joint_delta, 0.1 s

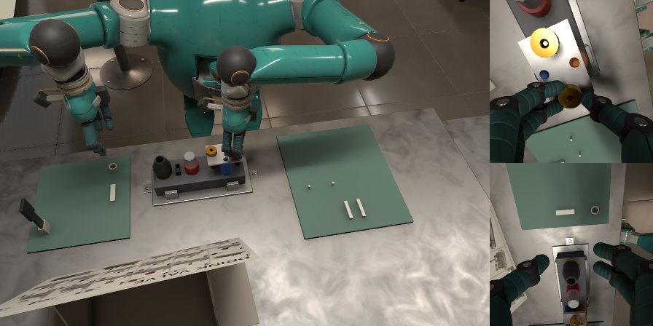R joints 117 87 -55 106 113 -112 -127, 446 -292 205, 0 1 -100, -100 1 0, 48, tips 0 -33 146, 12 32 146, -12 32 147. L joints 125 41 -67 97 -76 100 -119, 450 -10 125, 0 0 -100, -91 42 0, 17, tips 0 18 146, 12 -16 146, -12 -15 146. Torso joints 381. Base. Camera 979 -81 821, -56 9 -82, 16 99 1

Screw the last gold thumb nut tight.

R501500500500500500500501t500500500i500499500m500500500 L486495518501488513309485t500491497i500506498m500506497 B500500500
